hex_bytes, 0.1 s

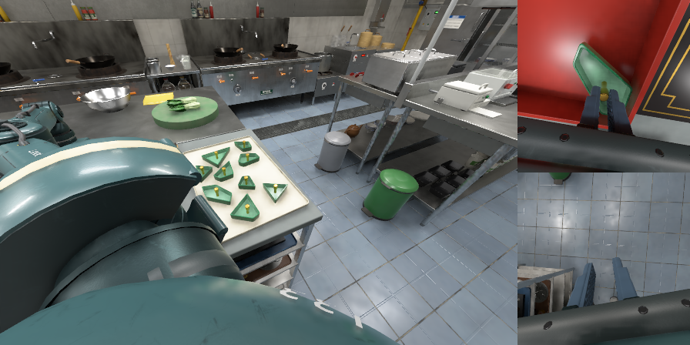R 479 288 41, 32 91 27, 64 0 -77, 25. L -587 422 456, 4 99 -13, 93 1 37, 12. Base. Head 50 42. Camera 1306, 0 67 74, 100 0 0

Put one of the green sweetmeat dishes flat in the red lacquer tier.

800800800800800800C4F80680280D800800800FF2800800800800800
